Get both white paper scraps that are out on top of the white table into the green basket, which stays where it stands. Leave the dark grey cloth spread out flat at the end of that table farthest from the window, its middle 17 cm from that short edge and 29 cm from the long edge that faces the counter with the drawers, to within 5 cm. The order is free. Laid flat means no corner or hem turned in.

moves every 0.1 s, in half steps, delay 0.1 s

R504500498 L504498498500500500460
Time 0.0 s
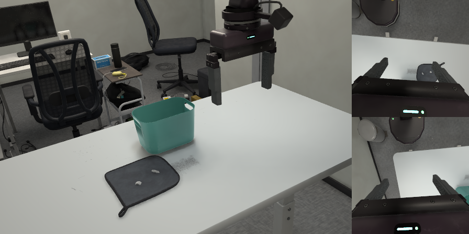C527 R620550455500600500412500453110e696484456 L526566397500600500412500453110e565495333

L492510506502496501460e496496510
L472530520505490504460e494492522
R503498500 L455548533506486508500e482502527
L443558541509484511500e464522527
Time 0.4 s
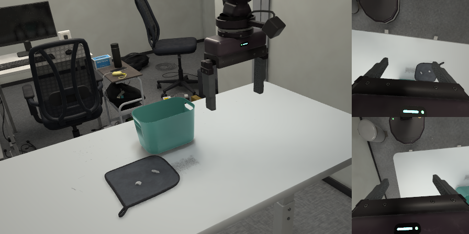C527 R621550455500600500412500453110e696484456 L522570400498600502414499449102e564494335

L439564542511482509460e455532527
L436566543511480509460
L438566544511480512460
L439564542511480512470
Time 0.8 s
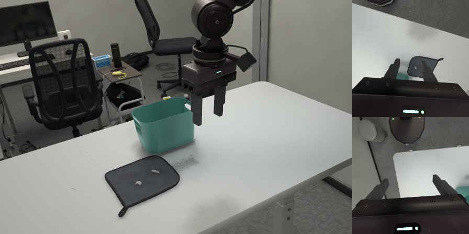C527 R620550455500600500412500453110e696484456 L507585410491599507422498437044e556499342

L439562542511480512500
L438564544511480512500
L436566543509482511500
L436566543509482511500
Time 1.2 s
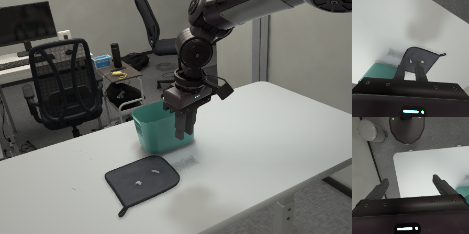C527 R621550455500600500412500453110e697484456 L493600420482598512432497426021e548507350

L436564543512480511500
L438564541512480511500
L442566539511480512500
L447566536511480512500
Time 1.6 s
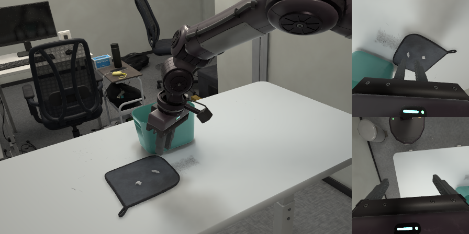C527 R620550455500600500412500453110e696484456 L479615429473595516444498417021e542516362

L459560528509484511500
L474550517508488507500
L486530509506492505500
L497508503
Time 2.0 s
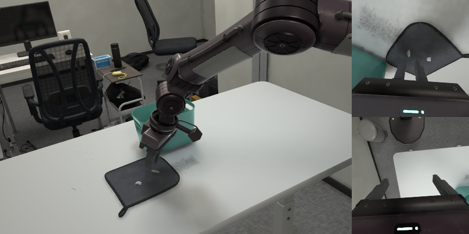C527 R620550455500600500412500453110e697484456 L470628435466593517454500411021e539525372

hold
hold
hold
hold
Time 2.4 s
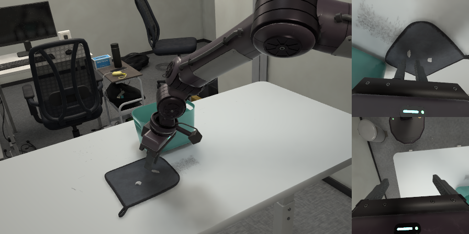C527 R621550455500600500412500453110e697484456 L470628435465592518455500411021e539526373

hold
L504496498
hold
hold
L504496498
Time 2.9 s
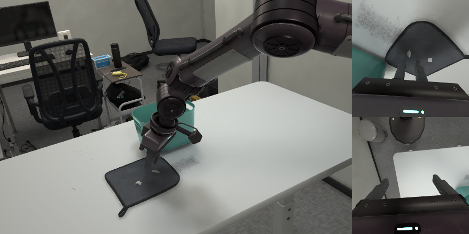C527 R620550455500600500412500453110e697484456 L470628435465592518455500411021e539526373

hold
L504498498
L508498499500494500500
L511500499500488500500
L513500501500486500500
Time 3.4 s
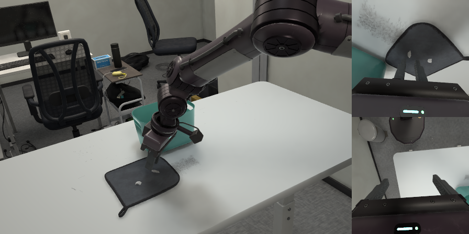C527 R620550455500600500412500453110e697484456 L471628435465592517456500410021e539526373

L511502499499488502500
L507506498
L504508498
L503508500
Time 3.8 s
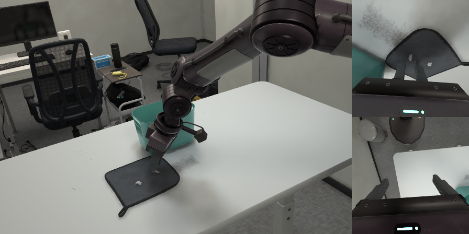C527 R621550455500600500412500453110e697484456 L472630435463592514464499407021e539526374

L503508500
L503508497
L503508497
L504508498
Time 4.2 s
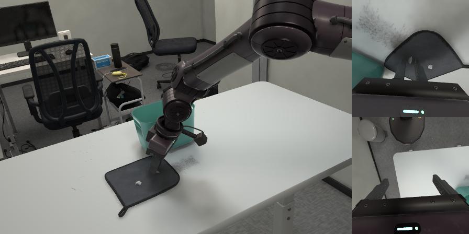C527 R620550455500600500412500453110e697484456 L472632435463592514464499407021e539528375

L503508500
L503508500
L504498498
hold
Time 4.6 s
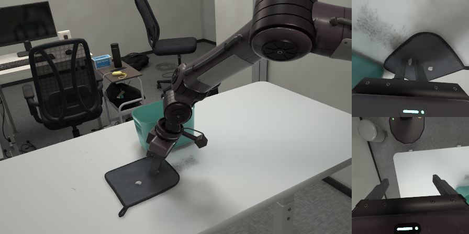C527 R621550455500600500412500453110e697484456 L472633435463592514464500407021e539529376

L501498498
hold
hold
hold
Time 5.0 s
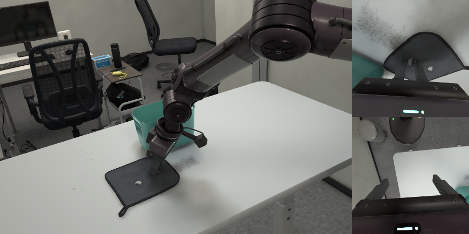C527 R620550455501600500412500453110e696484456 L472633435463592514464500407021e539528375

hold
L503498497500500500497
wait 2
L503498500500500500509
L503498500500500500497
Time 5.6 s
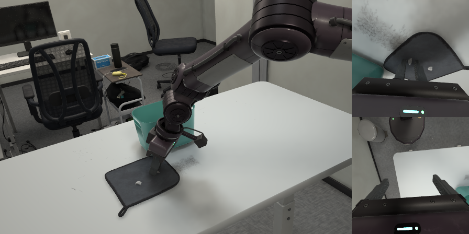C527 R620550455500600500412500453110e697484456 L472633435463592514464500407019e539528375

hold
hold
L503498500500500500497
hold
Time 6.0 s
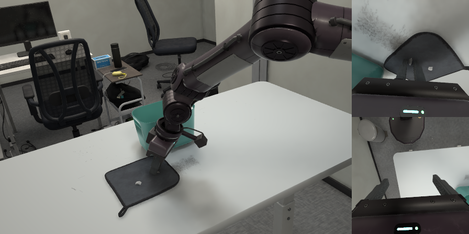C527 R620550455500600500412500453110e696484456 L472633435464592514464500407016e539528375

L503498497500500500497
hold
L503498497500500500497
hold
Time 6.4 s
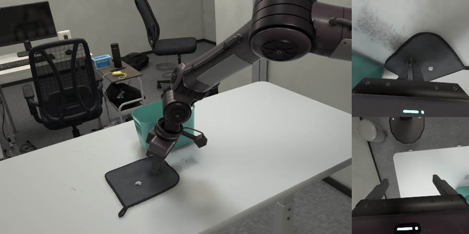C527 R620550455500600500412500453110e696484456 L472633435464592514464500407010e539528375

L503498500500500500497
hold
hold
hold
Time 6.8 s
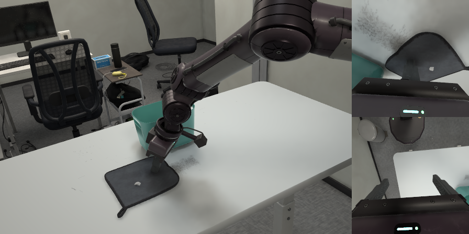C527 R620550455500600500412500453110e696484456 L472633435464592514464500407000e539528376

hold
hold
L504488498500500500521
L504476498
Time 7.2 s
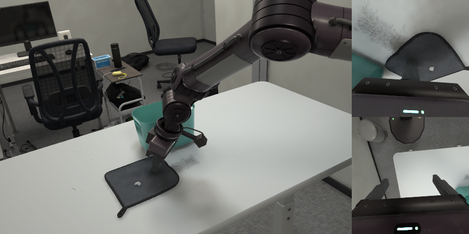C527 R620550455500600500412500453110e696484456 L472633435464592514464500407000e539528376

L503472497
L503474497
L504482498
hold
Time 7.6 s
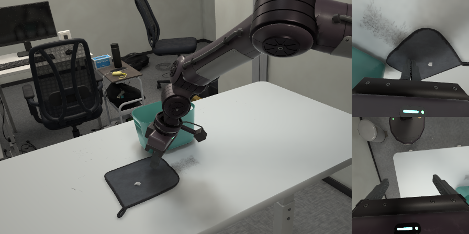C527 R620550455500600500412500453110e697484456 L472629435464592514464500407009e539526374

hold
hold
hold
hold
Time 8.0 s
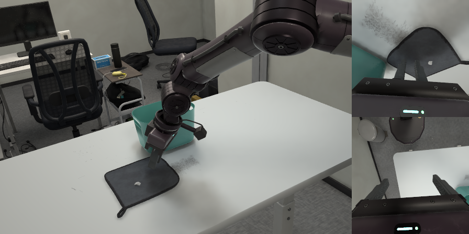C527 R620550455500600500412500453110e697484456 L472628435464592514464500407021e539526374

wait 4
L514502481498508496529
L522510463496516489500
L521514460495518488500
L518516468495516490500
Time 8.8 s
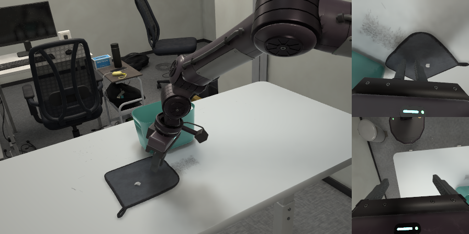C527 R620550455500600500412500453110e697484456 L474629431469594514458500409021e539526370

L511518481
L511516494
L531508498500504500500
L558500495500508500500
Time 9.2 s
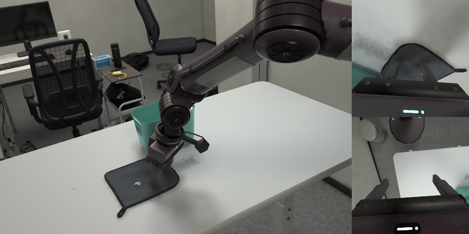C527 R620550455500600500412500453110e697484456 L477634427474595514452500412050e538527368

L579500495500510500500
L592500504500514500500
L597500513500514500500
L598500519498514499500e504486501
